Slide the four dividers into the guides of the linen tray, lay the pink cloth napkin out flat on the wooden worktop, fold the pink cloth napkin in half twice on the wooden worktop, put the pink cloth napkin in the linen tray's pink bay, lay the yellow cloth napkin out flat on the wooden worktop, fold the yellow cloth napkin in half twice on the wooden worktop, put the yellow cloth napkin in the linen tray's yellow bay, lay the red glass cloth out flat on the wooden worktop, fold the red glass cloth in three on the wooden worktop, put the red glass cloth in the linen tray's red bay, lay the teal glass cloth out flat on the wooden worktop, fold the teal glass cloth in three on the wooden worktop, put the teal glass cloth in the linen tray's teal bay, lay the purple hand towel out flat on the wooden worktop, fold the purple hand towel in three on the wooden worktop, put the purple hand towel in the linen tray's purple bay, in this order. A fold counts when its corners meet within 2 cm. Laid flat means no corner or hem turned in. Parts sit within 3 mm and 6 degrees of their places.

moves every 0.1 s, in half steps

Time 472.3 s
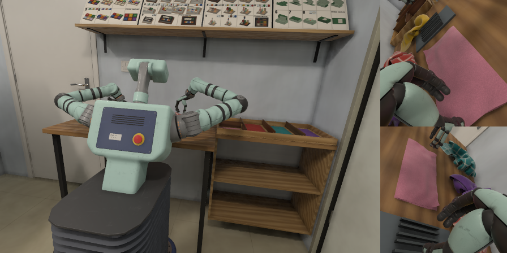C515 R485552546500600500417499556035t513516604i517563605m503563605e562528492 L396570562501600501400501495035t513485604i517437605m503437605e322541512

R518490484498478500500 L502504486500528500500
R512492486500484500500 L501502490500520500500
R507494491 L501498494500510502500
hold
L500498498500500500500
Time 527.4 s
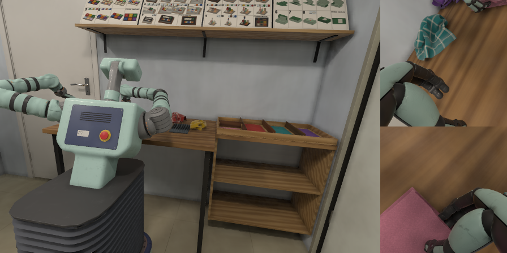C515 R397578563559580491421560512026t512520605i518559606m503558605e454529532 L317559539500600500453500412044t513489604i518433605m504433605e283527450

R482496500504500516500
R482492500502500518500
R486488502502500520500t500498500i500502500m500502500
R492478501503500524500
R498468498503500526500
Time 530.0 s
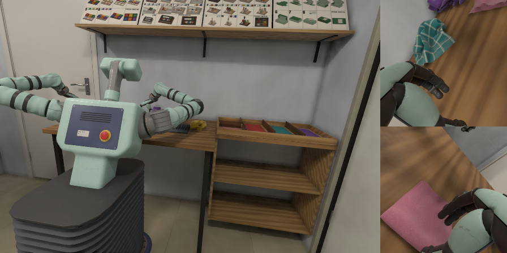C515 R425564559501600500401501515044t513511605i518568606m503567605e508540521 L320558543497600501446499416044t513489604i518433605m504433605e282523456

L554486562507538505500e497462593
L571494572508544499500e499472611
L586504576511548493500e498492621
L594510575512546482500e499514623
L591516568513540472500e500538615
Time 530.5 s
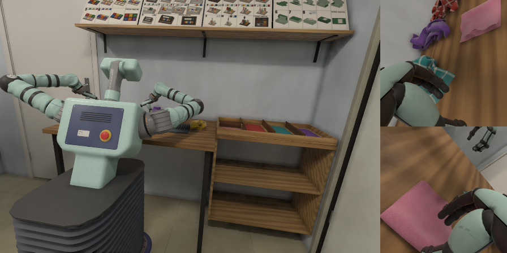C515 R425564559501600500401501515044t513511605i518568606m503567605e508539521 L340558563502600509417507445044t513489604i518433605m504433605e282519485

L578520561514532466500e498560597
L559520553514522464500e497572577
L540516546512512464500e497572557
L522512536511506471500e495566539
L509506521508502479500e497548523
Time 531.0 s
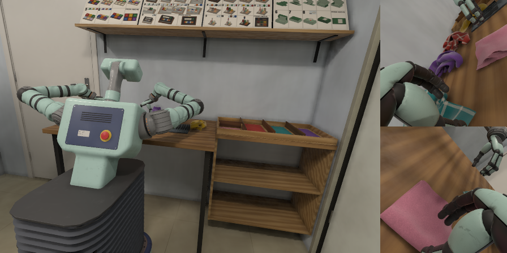C515 R425564559500600500401501515044t513511605i518568606m503567605e508539521 L355563578534593516415538463044t513489604i518433605m504433605e281535502

L503504508505500489500e497532512
L502500502502498496500
hold
L500498496500500500500
hold
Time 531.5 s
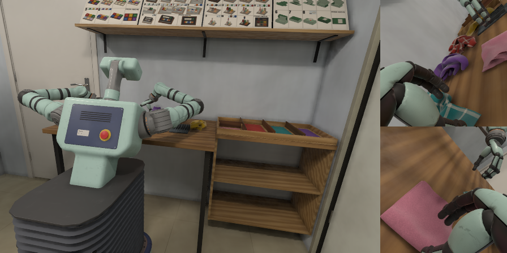C515 R425564559500600500401500515044t513511605i518568606m503567605e508539521 L356564579539590517417543463044t513489604i518433605m504433605e281537503

B500503500
B501514499
B501528498
B501535498
L488502497 B502532498
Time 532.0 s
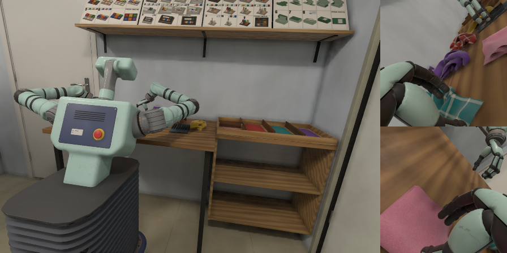C515 R418565560500600500401500516044t513511605i518568606m503567605e498539522 L349563581539591517417542464044t513489604i518433605m504433605e271538506

B501520499
hold
hold
hold
hold
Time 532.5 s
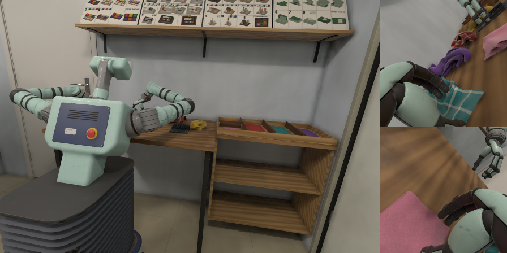C515 R412564561500600500401500516044t513511605i518568606m503567605e494539523 L343563582539591517417542464044t513489604i518433605m504433605e266537507

hold
hold
hold
R502498498500500500500t500501500i500499500m500499500
R494500499499500494500
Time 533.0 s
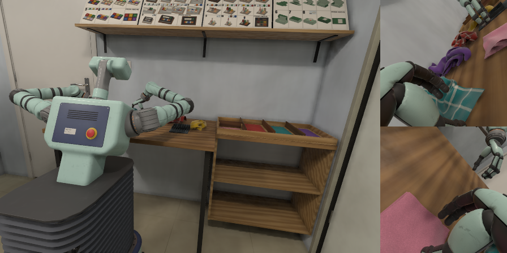C515 R410564562500600500401501516044t513511605i518568606m503567605e493539523 L341564583539590517417543464044t513489604i518433605m504433605e266537507

R484500502498500486500t500503500i500497500m500497500
R478502505497500478500t500505500m500499500
R474504505497500472500t500502500m500498500
R475504507496498470500t500502500i500497500
R475504507496498470500t500507499i500494499m500496500
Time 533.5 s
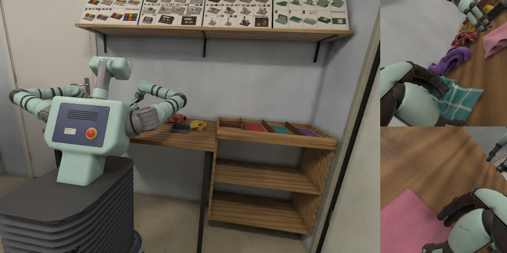C515 R405566564522597496404522514037t513515605i518564606m503565605e481532529 L341564583539591517417543464044t513489604i518433605m504433605e266537507

R473504507496500470500t500503500i500496500m500496500
R473504507498500470500t500504499i500496499m500498499
R472504505498500470500t500501500i500498500m500498500
R472508503496498470500t500502500i500498500
R472512505496498470500t500507499i500495499m500497500
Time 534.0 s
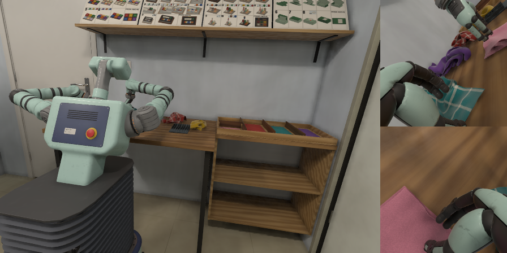C515 R398568566549587492414550512027t513520604i518558605m503561605e461525533 L341564583539591517417543464044t513489604i518433605m504433605e266537507

R474516505498500470500t500501500i500499500m500499500
R478520503498500470500t500498500i500502500m500499500
R480522500497500472500
R486522500498500482500
R494520501
